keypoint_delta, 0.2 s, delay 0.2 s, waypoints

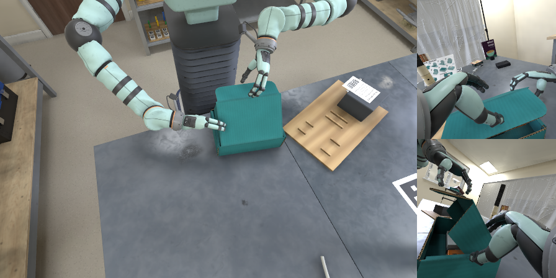R 14 616 385, 71 67 20, 67 -57 -48, 57, tips 13 4 104, 18 74 106, 3 73 105. L 115 523 470, -47 83 -31, -28 20 94, 60, tips 13 -3 104, 18 -75 105, 4 -76 105. Base. Camera 1483, -1 88 47, 100 2 0

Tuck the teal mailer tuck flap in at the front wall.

R498502501506496497499501500t500500500i500494500m500499500 L464507494503502501507504501t500500500i500501500m500500500 B500500500
